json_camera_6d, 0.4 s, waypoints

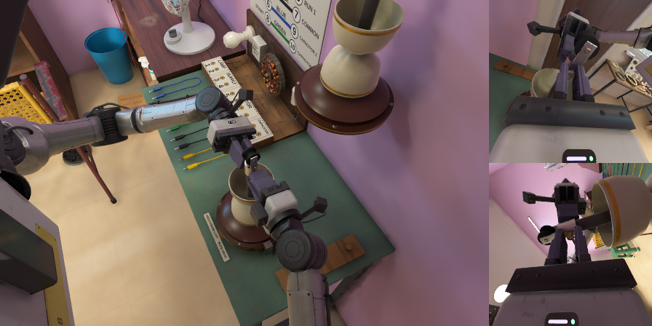R 29 36 694, -43 -70 57, -7 65 76, 16. L 3 -10 725, 43 75 -50, -86 18 -47, 12. Base. Camera 866, -2 -56 -83
{"right": {"position": [0.029, 0.036, 0.694], "rotation": [0.903, -0.282, 0.325, -0.068, 0.652, 0.755], "gripper": 0.016}, "left": {"position": [0.003, -0.010, 0.725], "rotation": [0.262, -0.640, -0.722, -0.862, 0.182, -0.474], "gripper": 0.012}, "base": [0.000, 0.000, 0.000]}

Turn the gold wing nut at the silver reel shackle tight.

{"right": {"position": [0.031, 0.038, 0.693], "rotation": [0.689, 0.165, 0.706, -0.591, 0.692, 0.414], "gripper": 0.016}, "left": {"position": [0.002, -0.009, 0.724], "rotation": [-0.396, -0.351, -0.849, -0.812, 0.566, 0.144], "gripper": 0.000}, "base": [0.000, 0.000, 0.000]}
